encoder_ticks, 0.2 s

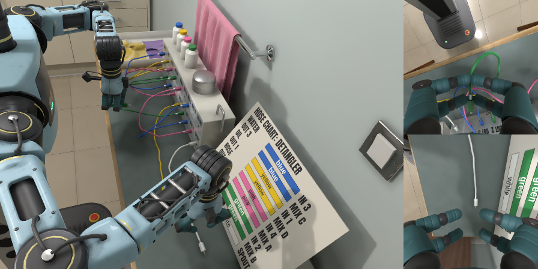R joints 75 82 -76 111 88 -90 29, 416 -383 911, 0 0 -100, 100 0 0, 24, tips 19 -20 109, 19 20 109, -19 20 109, -19 -20 109. L joints 75 44 -79 139 83 -98 -18, 293 101 909, 0 -1 -100, 38 93 0, 0, tips 19 6 110, 19 -7 110, -19 -13 109, -19 12 109. Torso joints 652. Base. Camera 224 -723 1590, 31 65 -69, 93 -34 10
2906,2984,1185,3314,3048,1021,2376,24,19,-20,109,19,20,109,-19,20,109,-19,-20,109,2905,2546,1144,3630,2990,935,1840,0,19,6,110,19,-7,110,-19,-13,109,-19,12,109,652,0,0,2048

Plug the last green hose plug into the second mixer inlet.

2906,2984,1185,3314,3048,1021,2376,24,19,-20,109,19,21,109,-19,21,109,-19,-21,109,2910,2555,1160,3581,3000,932,1883,0,19,0,106,19,1,104,-19,-6,104,-19,5,105,652,0,0,2048
